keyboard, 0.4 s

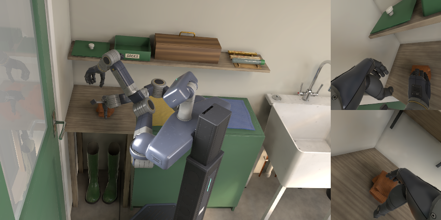R -216 1210 1555, -12 97 20, -25 -23 94, 96, tips 15 -12 123, 21 104 125, 4 106 125, -13 105 122, -28 99 105. L -250 998 1510, 0 100 0, 79 0 -61, 38, tips 15 -20 124, 21 -73 125, 4 -73 125, -13 -74 122, -28 -75 109. Base. Camera 2098, 7 60 80, 99 -12 0

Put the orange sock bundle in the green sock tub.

R> d2 r3 s14 k1 little -1 2 -1 L> x1
